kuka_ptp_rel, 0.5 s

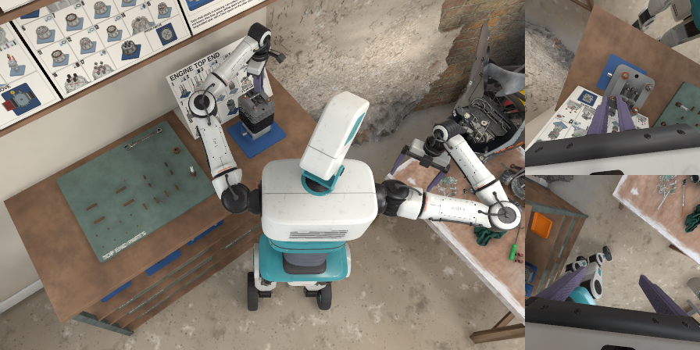R joints 73 109 -56 135 -63 104 -119, 196 -388 179, -18 10 -98, -50 -87 0, 128. L joints 110 24 -92 64 -76 104 -68, 554 169 265, 0 0 -100, -94 34 0, 18. Torso joints 403. Base. Camera -430 190 1465, 45 -2 -89, -1 -100 2

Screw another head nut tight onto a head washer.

R: PTP_REL {A1 0.10, A2 -0.08, A3 0.27, A4 -0.08, A5 0.23, A6 0.29, A7 0.11}
L: PTP_REL {A1 2.96, A2 -0.52, A3 -5.31, A4 -0.32, A5 3.92, A6 -2.15, A7 58.28}
SET_torso({t1 -1.5})
